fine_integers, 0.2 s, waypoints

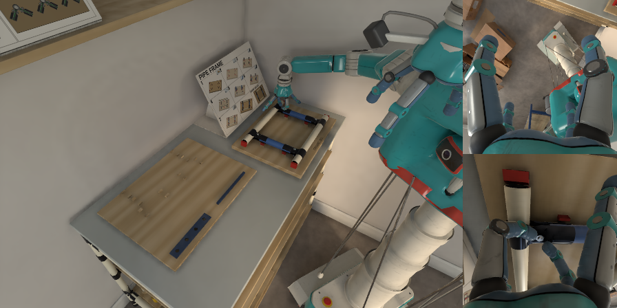R 45 -746 850, -3 6 -100, 17 98 6, 15, tips 0 -14 111, 91 0 113, 0 14 111, -96 0 109. L 417 -18 1390, 0 0 -100, 0 -100 0, 126, tips 0 73 123, 73 0 123, 0 -73 123, -73 0 123. Base. Camera 770 129 1616, -33 -64 -70, -89 45 0
4539,-74608,84960,-2607,-30897,-910,1470,0,-1425,11113,9116,0,11291,0,1384,11074,-9627,0,10855,41712,-1760,139041,-31400,5,59,12610,0,7271,12312,7280,0,12308,0,-7279,12309,-7280,0,12308,0,0,0

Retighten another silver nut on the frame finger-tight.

4575,-74614,84952,-4487,-30656,-908,1529,0,-1426,11113,9395,0,11026,0,1399,11128,-9619,0,10864,41721,-1765,139039,-31400,4,70,12610,0,7273,12311,7281,0,12307,0,-7280,12308,-7280,0,12308,2,-14,-3
